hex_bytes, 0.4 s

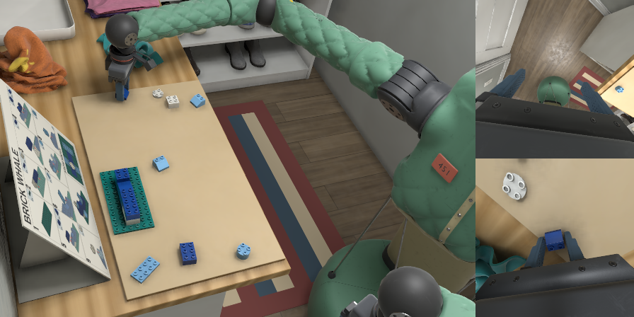R -175 1106 1241, 0 100 0, -16 0 -99, 38. L 344 893 397, 0 100 0, -65 0 76, 110. Camera 1134, 10 73 68, 99 -14 0

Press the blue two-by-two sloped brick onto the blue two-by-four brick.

7F58027EB803807801FFC800801800800800800000
